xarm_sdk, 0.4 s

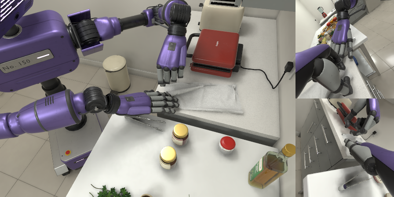R 636 454 861, 12 17 -98, -2 99 17, 52, tips 97 182 131, 47 251 169, 8 268 178, -31 254 170, -70 215 149. L 527 639 965, 1 -1 -100, -73 68 -2, 17, tips 29 -51 195, 30 -113 198, 11 -76 130, -17 -70 116, -37 -68 104. Camera 1203 285 1754, -59 21 -78, 42 91 -7
right.set_servo_cartesian([636.3, 454.2, 861.0, 170.4, 6.9, 179.9])
right.set_gripper_position(261)
right.move_thumb(96.7, 181.7, 130.5)
right.move_index(46.8, 250.8, 168.9)
right.move_middle(7.6, 268.1, 178.4)
right.move_ring(-31.0, 253.5, 170.5)
right.move_little(-70.3, 214.9, 148.6)
left.set_servo_cartesian([527.4, 639.2, 964.6, -179.1, 0.0, -132.8])
left.set_gripper_position(85)
left.move_thumb(29.1, -51.3, 195.4)
left.move_index(29.7, -112.7, 197.8)
left.move_middle(11.2, -75.9, 130.0)
left.move_ring(-17.4, -69.9, 115.9)
left.move_little(-37.1, -68.4, 103.9)

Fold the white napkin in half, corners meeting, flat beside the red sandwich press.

right.set_servo_cartesian([636.6, 453.9, 860.2, 170.9, 6.9, 180.0])
right.set_gripper_position(259)
right.move_thumb(97.2, 181.9, 130.3)
right.move_index(46.6, 251.1, 168.9)
right.move_middle(8.3, 267.5, 179.6)
right.move_ring(-31.2, 253.7, 170.3)
left.set_servo_cartesian([521.9, 633.6, 973.1, -179.2, -0.1, -132.9])
left.set_gripper_position(84)
left.move_thumb(29.2, -51.4, 195.4)
left.move_index(29.7, -112.2, 197.6)
left.move_middle(11.2, -76.1, 130.4)
left.move_ring(-17.5, -70.0, 115.7)
left.move_little(-37.3, -69.1, 103.5)
